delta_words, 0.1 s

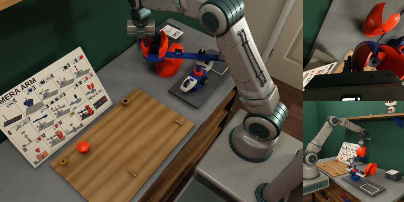R -42 713 872, 0 100 0, 100 0 1, 11. Base. Camera 946, 0 78 63, 100 0 0

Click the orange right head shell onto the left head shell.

R up 3 tipleft 1 close 11 B500500500
